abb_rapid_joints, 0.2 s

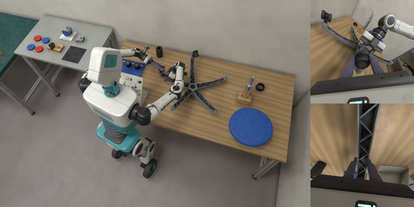R joints 74 15 -90 40 113 -69 99, 595 -62 89, -7 49 -87, -99 -13 1, 38. L joints 84 19 -123 51 12 51 115, 608 -19 182, 8 -91 -40, -69 -34 64, 49. Torso joints 367. Base. Camera -418 -763 1806, 38 33 -87, 53 -84 -9
T_ROB_R: MoveAbsJ [74.3,14.6,-89.6,40.0,113.4,-69.0,99.5], vmax, fine, tool0;
T_ROB_R: g_MoveTo 38.1;
T_ROB_L: MoveAbsJ [84.3,18.8,-122.7,50.7,11.7,50.6,114.5], vmax, fine, tool0;
T_ROB_L: g_MoveTo 49.4;
Set_torso [366.7];
Set_base [0.0,0.0,0.0];

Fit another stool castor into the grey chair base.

T_ROB_R: MoveAbsJ [74.6,15.7,-89.5,41.7,113.3,-68.2,101.2], vmax, fine, tool0;
T_ROB_R: g_MoveTo 27.9;
T_ROB_L: MoveAbsJ [83.6,18.5,-123.1,49.9,11.3,50.7,114.5], vmax, fine, tool0;
T_ROB_L: g_MoveTo 39.4;
